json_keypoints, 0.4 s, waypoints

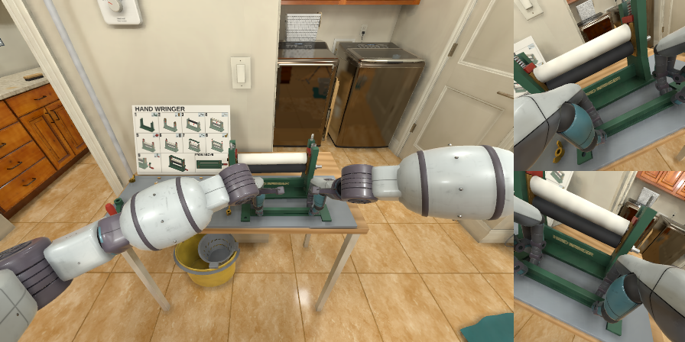R 697 -236 38, 1 16 -99, 100 -7 0, 0, tips 22 43 153, 25 71 155, 8 53 90. L 710 -54 39, -1 -16 -99, -100 7 -1, 0, tips 21 -44 153, 24 -71 155, 9 -54 86. Base. Head -4 38. Camera 221 -7 590, 79 -6 -62, -8 -100 0
{"right": {"points": [695.8, -254.5, 156.6, 687.3, -235.0, 38.1, 707.2, -236.4, 38.1], "thumb": [21.9, 43.2, 152.7], "index": [24.9, 70.8, 154.9], "middle": [8.3, 53.2, 89.5]}, "left": {"points": [711.0, -35.6, 158.0, 700.4, -53.7, 39.4, 720.4, -55.1, 39.6], "thumb": [21.5, -43.6, 152.8], "index": [24.2, -71.0, 154.9], "middle": [9.0, -54.3, 86.3]}, "base": [0.0, 0.0, 0.000], "head": [-0.077, 0.664]}

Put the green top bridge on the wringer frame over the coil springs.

{"right": {"points": [697.9, -251.5, 202.2, 689.3, -232.9, 83.5, 709.3, -234.4, 83.5], "thumb": [25.3, 75.0, 139.2], "index": [31.0, 37.3, 138.2], "middle": [8.3, 53.5, 84.3]}, "left": {"points": [714.5, -36.6, 202.4, 703.1, -53.8, 83.7, 723.0, -55.2, 83.7], "thumb": [25.7, -76.3, 139.0], "index": [31.1, -37.7, 139.1], "middle": [9.0, -54.3, 80.5]}, "base": [0.4, -0.6, -0.001]}
